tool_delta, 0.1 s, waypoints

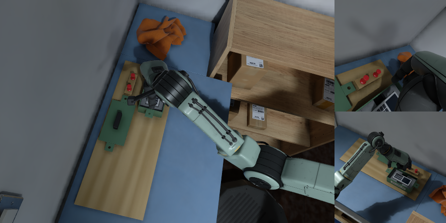R 36 707 387, 0 100 2, -23 -1 97, 66, tips 20 -3 149, 20 114 150, 8 52 90, -13 48 80. Camera 1684, 13 91 40, 99 -14 0

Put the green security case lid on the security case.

R534483501500501467489t500508500i500491500m500500500r500500500
